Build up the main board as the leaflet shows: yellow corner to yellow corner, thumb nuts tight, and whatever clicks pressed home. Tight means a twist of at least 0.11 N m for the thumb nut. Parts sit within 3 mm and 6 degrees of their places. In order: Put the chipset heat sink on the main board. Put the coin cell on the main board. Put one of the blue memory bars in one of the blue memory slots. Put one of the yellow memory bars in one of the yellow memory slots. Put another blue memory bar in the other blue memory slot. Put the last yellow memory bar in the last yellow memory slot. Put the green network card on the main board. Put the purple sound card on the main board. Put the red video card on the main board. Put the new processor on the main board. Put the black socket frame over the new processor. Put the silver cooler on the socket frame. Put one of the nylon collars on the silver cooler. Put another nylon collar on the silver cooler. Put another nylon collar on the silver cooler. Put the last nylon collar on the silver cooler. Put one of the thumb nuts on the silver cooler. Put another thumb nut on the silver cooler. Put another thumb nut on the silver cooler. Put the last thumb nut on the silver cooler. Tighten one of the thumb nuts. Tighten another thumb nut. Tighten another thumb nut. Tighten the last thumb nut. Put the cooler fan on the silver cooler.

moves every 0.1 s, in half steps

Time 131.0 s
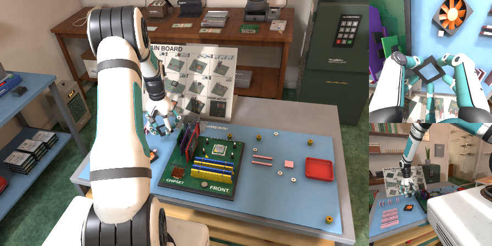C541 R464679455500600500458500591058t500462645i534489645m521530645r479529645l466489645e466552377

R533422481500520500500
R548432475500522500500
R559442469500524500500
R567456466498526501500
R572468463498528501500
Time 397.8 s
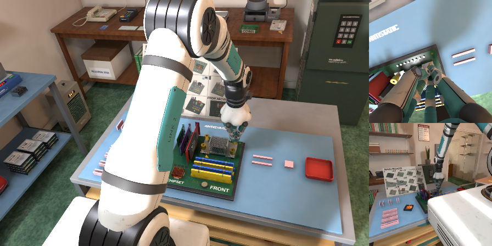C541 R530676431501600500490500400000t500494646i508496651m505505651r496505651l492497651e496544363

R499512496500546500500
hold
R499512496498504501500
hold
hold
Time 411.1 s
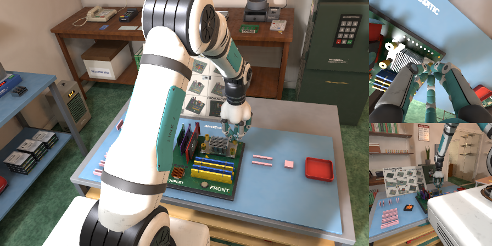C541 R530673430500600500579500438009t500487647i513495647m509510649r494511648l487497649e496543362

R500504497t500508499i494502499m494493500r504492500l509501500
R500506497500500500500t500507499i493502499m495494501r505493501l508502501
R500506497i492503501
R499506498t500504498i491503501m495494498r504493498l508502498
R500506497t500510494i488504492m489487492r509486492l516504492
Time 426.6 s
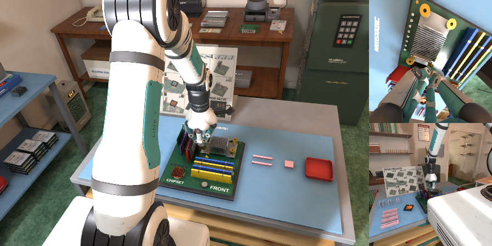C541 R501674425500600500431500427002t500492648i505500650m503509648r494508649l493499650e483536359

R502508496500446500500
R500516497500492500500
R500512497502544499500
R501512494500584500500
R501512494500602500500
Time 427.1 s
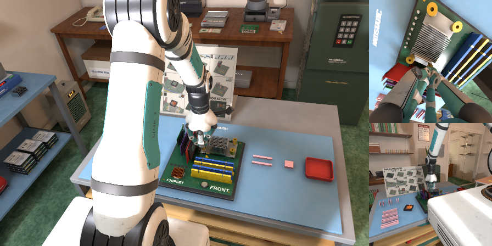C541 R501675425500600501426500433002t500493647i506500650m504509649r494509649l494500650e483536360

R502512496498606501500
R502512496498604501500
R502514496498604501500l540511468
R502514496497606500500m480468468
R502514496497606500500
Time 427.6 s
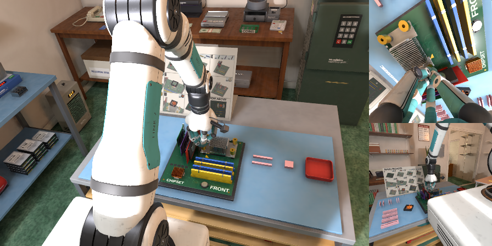C541 R501675426500600501403500524003t500493647i506500650m504509649r494510649l494500650e483537360

R502514496498604501500
R502514496498604501500
R503514493498606501500
R503512493498606501500
R503512493498604501500
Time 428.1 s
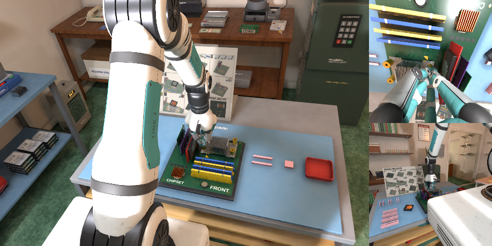C541 R501675426501600501465500594003t500493647i506500650m504509649r494510649l494500650e483537360

R503514493498604501500
R503514493500604503500
R501514492500604503500
R500514493498606501500
R500514493498606501500
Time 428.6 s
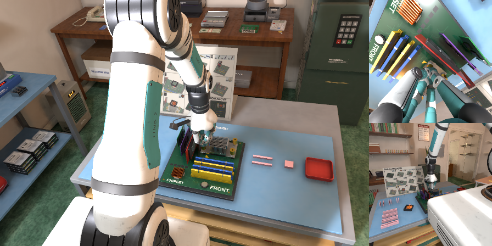C541 R501675426500600500557500582003t500493647i506500650m504509649r494510649l494500650e483537360

R500514493500604500500
R500514493500604500500
R500514493501604502500
R500514493501606502500
R498514494500606500500
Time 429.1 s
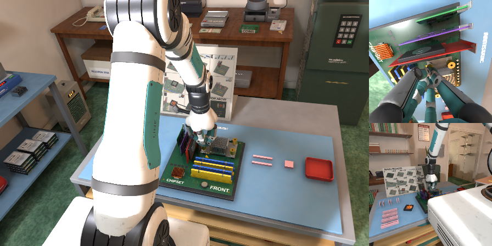C541 R501675426500600500600500499003t500493647i506500650m504509649r494510649l494500650e483537360

R498514494498604501500
R498514494501604502500
R498514494500604500500r522468468
R498514494500604500500
R499514496500606500500
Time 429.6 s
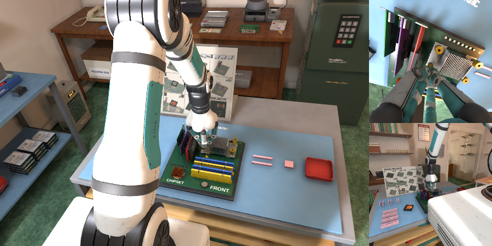C541 R501675425500600500556500417003t500493647i506500650m504509649r494510649l494500650e483537360

R499514496500606500500
R499514496500592500500
R499514496500554500500
hold
hold
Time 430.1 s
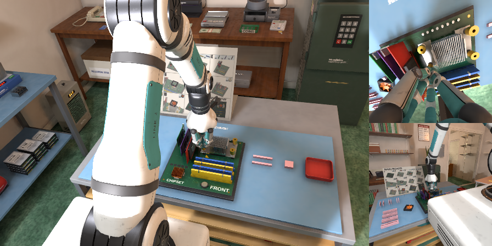C541 R501675425500600501497501400003t500493647i506500650m504509649r494510649l494500650e483537360

R500500497
R502486499497494500500
R502484499499458498500
R500488497500420500500m480468469r522469469l539511470
R499494496500402500500t500522484i468509477m483472474r519473474l535509474
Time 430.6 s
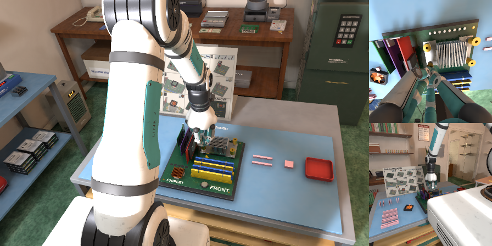C541 R501673425500600500528500404003t500493647i505500650m504509649r494509649l494500650e483536359

R502498499500398500500t500509493i484503489m492485488r510486488l517504488
R502500499500398500500t500495499i505496498m503499496r500499496l497497496
R500498497500398500500t500493499i507496498m505503498r497503498l494497495
R502498496500398500500t500505500i500499500m499496501r503495500l500499500
R502498496500398500500t500506500i493502500m498496500r503496500l506502501
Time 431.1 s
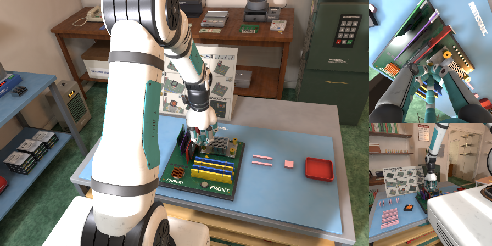C541 R501673425501600500595499469010t500487647i511496649m508511647r492511647l489497647e482535358

R502500499498398501500
R502500499498398501500t500507498m495493500r505493500
R500498497501398502500t500509495i487504493m493490495r507490495l512503493
R500498497501398502500t500518490i474508485m486480485r514480485l526508485
R502500499500398500500t500524484i465511476m479471475r519472475l535511477
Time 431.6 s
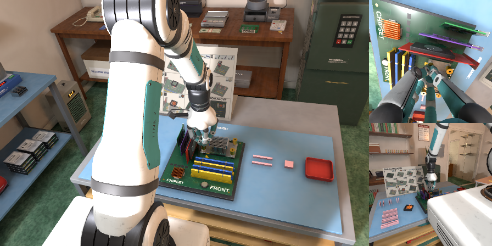C541 R501673425500600500580500561003t500491649i507498651m505508650r494508650l492498651e483536358

R502502499500398500500t500529479i458513467m476466467r523467466l542513467
R502500499500398500500m477466468r523468468
R500500497500398500500t500528480i460512468
R500498497500398500500i461512469
R500498497500398500500
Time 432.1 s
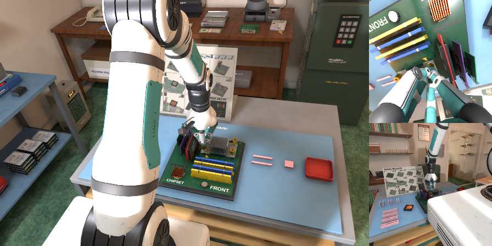C541 R501673426500600500495500600002t500492648i505500649m504509650r495508650l493499650e483536359

R500498497500396500500
R500500497500396500500
R500500497500398500500
R500500497500398500500
R500500497500398500500
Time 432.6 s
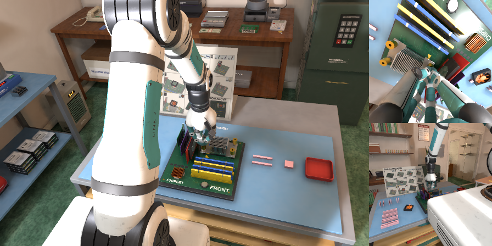C541 R501673426500600500415500552002t500492648i505500649m504509650r495508650l493499650e483536359

R500498497500398500500
R500498497500398500500
R500498497500398500500
R502498499500398500500
R503498498500398500500
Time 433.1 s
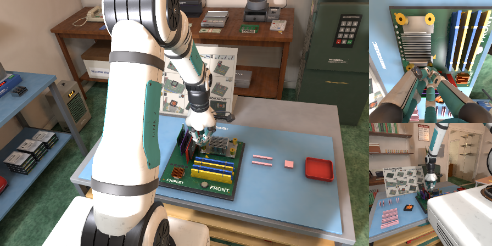C541 R501673426500600500409500459002t500492648i505500649m504509650r495508650l493499650e483536359

R503498498501398502500
R500500497501408502500
R500510497500444500500
R501520494500492500500
R502514496500546500500
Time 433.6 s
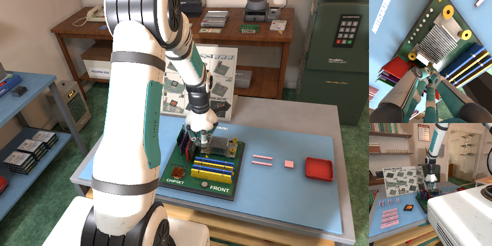C541 R501675426500600500448500414002t500492648i505500649m504509650r495508650l494499650e483537360

R502512496500584500500
R502512496500600500500
R502512496500604500500
R502512496498606501500
R502512496498606501500
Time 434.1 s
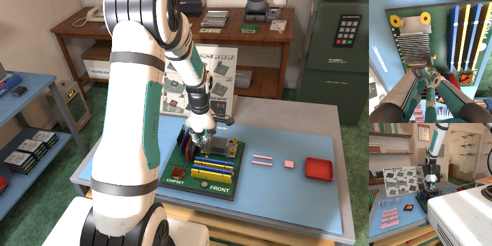C541 R501675426500600501401500485002t500492648i505500649m504509650r495509650l494499650e483537360

R502512496497604500500
R501512494497604500500m477465467
R501512494498606501500
R503512493498606501500
R503512493498604501500
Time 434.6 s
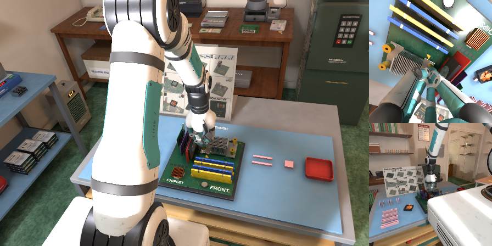C541 R501675426501600501432500573002t500492648i505500649m504509650r495509650l494499650e483537360

R503512493500604503500
R503512493500604503500
R501512492498604501500
R500512493498606501500
R500512493500606503500
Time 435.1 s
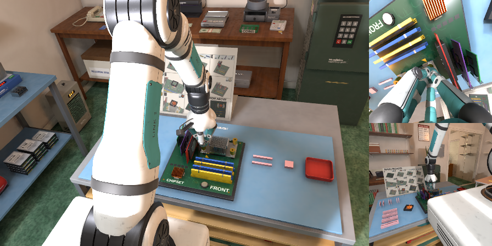C541 R501675426501600500522499598002t500492648i505500649m504509650r495509650l494499650e483537360

R501512492500604503500
R500512493498604501500
R500512493498604501500
R500512493501604502500
R500512493501606502500
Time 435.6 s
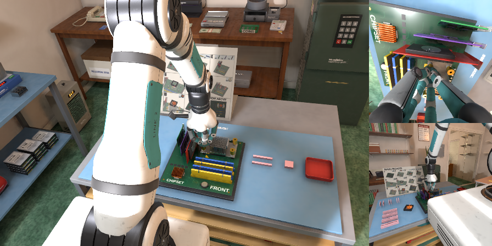C541 R501675426500600500593500537002t500492648i505500649m504509650r495509650l494499650e483537360

R500512493500606500500
R498512494500604500500
R498512494500604500500
R499514496500606500500
R499514496500606500500
